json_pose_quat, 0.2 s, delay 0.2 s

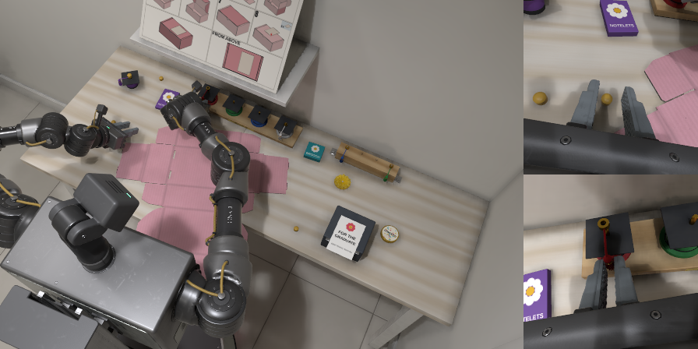R 721 119 834, 77 2 -64, 2 -100 0, 11. L 546 294 817, 77 -22 -60, -27 -96 0, 28. Camera -146 -412 2138, 46 16 -87, 38 -93 3
{"right": {"position": [0.721, 0.119, 0.834], "rotation": [0.005, -0.906, -0.011, -0.424], "gripper": 0.011}, "left": {"position": [0.546, 0.294, 0.817], "rotation": [0.062, 0.885, -0.124, 0.444], "gripper": 0.028}}

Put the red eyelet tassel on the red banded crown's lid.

{"right": {"position": [0.722, 0.119, 0.829], "gripper": 0.000}}
